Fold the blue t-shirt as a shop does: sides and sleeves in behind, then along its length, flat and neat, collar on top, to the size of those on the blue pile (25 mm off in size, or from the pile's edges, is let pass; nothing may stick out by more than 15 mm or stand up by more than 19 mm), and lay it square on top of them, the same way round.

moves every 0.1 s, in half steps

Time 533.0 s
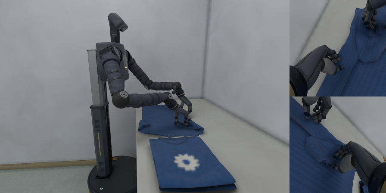C513 R560603489503600501599496515026t515526624i521568625m504568625r487568622l472570609e468546439 L576602533488599507415486551014t515468624i521438625m504439625r487438622l472436609e507553601

R500512500 L501526492
hold
L498504500
hold
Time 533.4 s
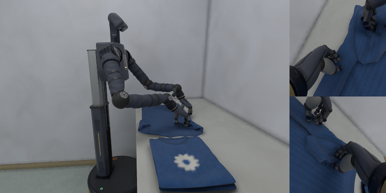C513 R560605489504600501599496515026t515526624i521568625m504567625r487568622l472570609e468547439 L576605532488599507415486551013t515468624i521439625m504439625r487438622l472436609e507553600

hold
Rt500505500i500496500m500496500r500495500l501494500 Li501499501
Lm500498501
Rt500505500i500496500m500496500r500495500l500494500 Li501498501
Rt500505500i500495500m500496500r500495500l500494500
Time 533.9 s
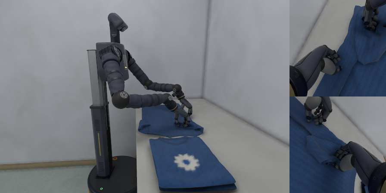C513 R560605489504600501599496515019t515530625i521564625m504564625r487563622l473565610e468547439 L576605532488599507415486551013t515468624i521440625m504439625r487438622l472436609e507553600

Rt500505500m500496500r500495500l500494500
Rt500505500i500495500m500496500r500494500l500494500
Rt500505500i500495500m500495500r500494500l500494500 Li500497500
Rt500505500i500495500m500495500r500494500l500494500
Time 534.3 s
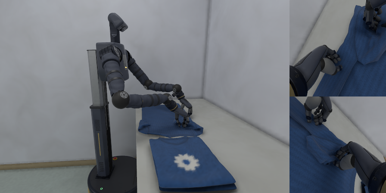C513 R560605489504600501599496515007t515536625i521558626m504559625r487556622l472556610e468547439 L576605532488599507415486551014t515468624i521440625m504439625r487438622l472436609e507553600

Rt500506500i500495500m500495500r500494500l500494500
Rt500506500i500494500m500495500r500494500l500495499 Lm500498501
Rt500508499i500494499m500495500r500495500 Lm500497501
Ri500492498m500494500 Li500497501
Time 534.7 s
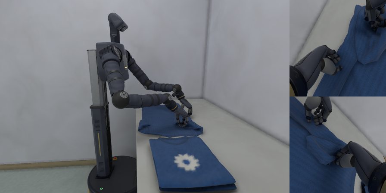C513 R560605489504600501599496515000t515539626i521555627m504554626r487548622l472549609e468547439 L576605532488599507415486551014t515468624i521439625m504439625r487438622l472436609e507553600

Rt500504498i500496499m500494499
Rt500513496i499492498m500496498
Rt502528489i498485494m501493496
Rt504541480i498478490m501490494 Li500498501
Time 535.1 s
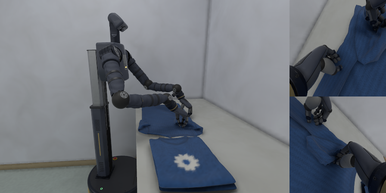C513 R560605489504600501599496515000t515538626i521553627m504551626r487547622l472549609e468547439 L576605532488599507415486551014t515468624i521439625m504438625r487438622l472436609e507553600

Rt505543477i499476488m501489493
hold
hold
Lm500498501
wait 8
Lm500499501
hold
hold
Li501497501
hold
hold
hold
hold
R502502500 Lm500498500
hold
Li500497500
hold
hold
